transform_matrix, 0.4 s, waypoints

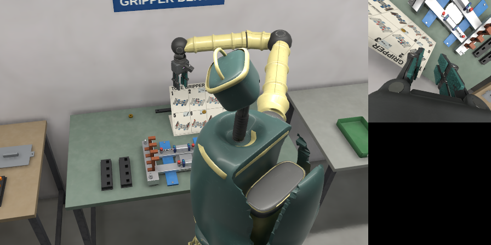R 697 -342 365, -3 0 -100, 16 99 0, 36. Base. Camera -454 759 1568, 52 -51 -68, -69 -72 2
matrix: -0.987 0.157 -0.030 0.697 0.157 0.988 0.003 -0.342 0.030 -0.001 -1.000 0.365; gripper: 0.036
base: 0.000 0.000 0.000

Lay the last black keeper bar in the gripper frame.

matrix: -0.815 0.575 -0.072 0.707 0.575 0.818 0.025 -0.330 0.073 -0.021 -0.997 0.352
